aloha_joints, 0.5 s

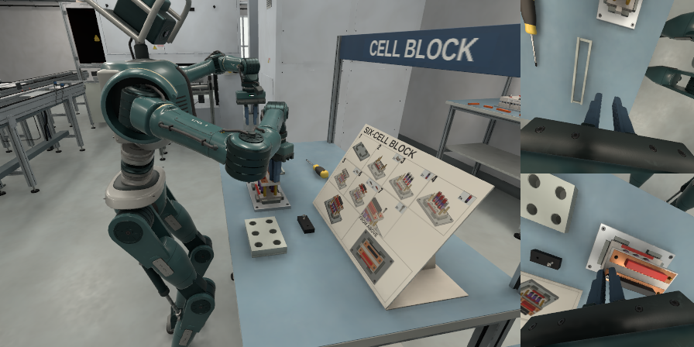R joints 73 44 -78 115 -101 95 35, 400 -156 96, -1 0 -100, -57 82 0, 8. L joints 106 47 -96 120 -77 90 -17, 375 160 202, 0 0 -100, -100 0 0, 20. Torso joints 430. Base. Camera 208 -950 484, 16 89 -42, 98 -18 -1
[1.854, 0.816, -1.672, 2.100, -1.350, 1.565, -0.296, 0.18, 1.281, 0.763, -1.365, 2.008, -1.755, 1.665, 0.609, 0.07, 0.430, 0.000, 0.000, 0.000]

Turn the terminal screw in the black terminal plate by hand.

[1.854, 0.815, -1.672, 2.100, -1.350, 1.565, -0.295, 0.18, 1.297, 0.767, -1.384, 2.003, -1.750, 1.653, 0.100, 0.21, 0.430, 0.000, 0.000, 0.000]
